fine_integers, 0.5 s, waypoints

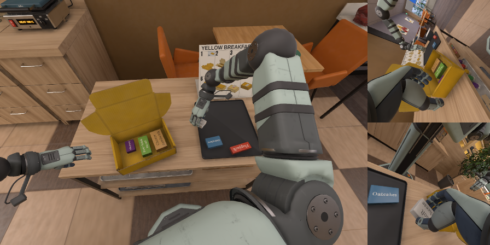R 455 -270 858, 0 -1 -100, -51 86 0, 34, tips 13 16 104, 18 64 105, 3 63 105, -10 63 102. L 450 219 913, 26 -16 -95, 0 99 -17, 48, tips 13 -9 105, 18 -69 105, 3 -70 105, -10 -70 102. Base. Head -25 55. Camera 120 -31 1429, 52 -24 -82, -42 -91 0
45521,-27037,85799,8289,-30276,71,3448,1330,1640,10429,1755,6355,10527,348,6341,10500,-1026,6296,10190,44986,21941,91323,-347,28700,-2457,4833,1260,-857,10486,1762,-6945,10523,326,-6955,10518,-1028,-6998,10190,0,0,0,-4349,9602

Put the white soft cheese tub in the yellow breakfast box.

45228,-20523,86411,5807,-30879,-19,1968,1226,3940,9824,1684,4999,10244,369,5613,10314,-989,5964,10124,44983,22002,91307,-350,28695,-2468,4829,1268,-832,10485,1758,-6966,10523,330,-6969,10517,-1024,-7005,10185,-3,4,1,-4346,9603
